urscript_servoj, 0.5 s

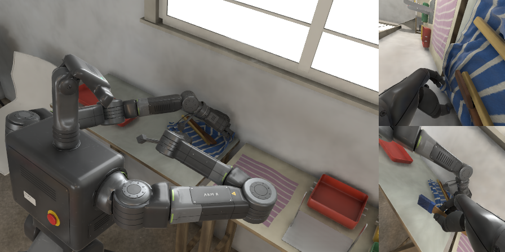R joints 93 50 -83 142 44 -80 71, 420 -101 873, 18 3 -98, 91 37 17, 0, tips 30 49 121, 26 60 127, 5 47 124, -10 43 56, -22 42 51. L joints 82 -5 -64 45 71 -44 -71, 707 -134 815, 64 -7 -76, 10 99 0, 50, tips 15 -14 124, 24 -79 125, 7 -79 126, -10 -40 66, -21 -39 59. Torso joints 179. Base. Camera -319 -608 1757, 65 41 -64, 58 -81 7
servoj([1.6274, 0.8680, -1.4539, 2.4788, 0.7633, -1.4010, 1.2427]) # right
rq_move(255) # right
set_thumb([0.030, 0.049, 0.121]) # right
set_index([0.026, 0.060, 0.127]) # right
set_middle([0.005, 0.047, 0.124]) # right
set_ring([-0.010, 0.043, 0.056]) # right
set_little([-0.022, 0.042, 0.051]) # right
servoj([1.4273, -0.0800, -1.1133, 0.7784, 1.2450, -0.7698, -1.2474]) # left
rq_move(122) # left
set_thumb([0.015, -0.014, 0.124]) # left
set_index([0.024, -0.079, 0.125]) # left
set_middle([0.007, -0.079, 0.126]) # left
set_ring([-0.010, -0.040, 0.066]) # left
set_little([-0.021, -0.039, 0.059]) # left
set_torso([0.179])
set_base([0.000, 0.000, 0.0000])

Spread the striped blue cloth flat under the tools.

set_thumb([0.020, 0.079, 0.101]) # right
set_index([0.017, 0.031, 0.114]) # right
set_middle([0.005, 0.043, 0.122]) # right
set_ring([-0.010, 0.043, 0.057]) # right
set_little([-0.021, 0.041, 0.051]) # right
servoj([1.4575, -0.0311, -1.1971, 0.8672, 1.2712, -0.7586, -1.1562]) # left
rq_move(123) # left
set_index([0.024, -0.080, 0.125]) # left
